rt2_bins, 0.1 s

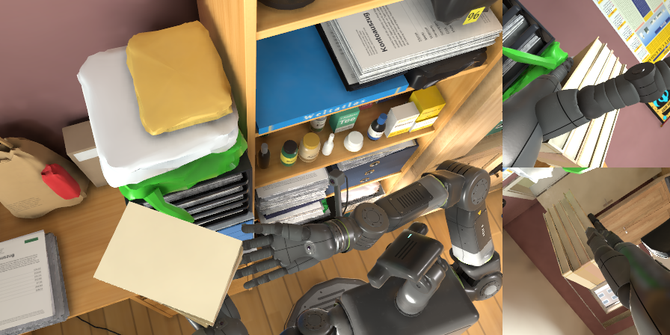R 204 322 1506, -24 56 79, 22 83 -52, 30, tips 55 104 74, 27 145 95, 5 153 103, -18 145 98, -40 123 85. L 189 465 1514, 46 11 88, -82 -33 47, 96, tips 122 -3 33, 34 -149 90, 6 -158 97, -23 -148 93, -49 -124 82. Camera 64 396 2215, 37 -12 -92, -32 -95 0

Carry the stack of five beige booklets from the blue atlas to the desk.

0 126 134 115 128 116 132 178 128 128 128 128 128 128 128 128 128 128 128 128 128 128 128 128 134 117 128 128 128 0 128 128 128 128 128 128 128 128 128 128 128 128 128 128 128
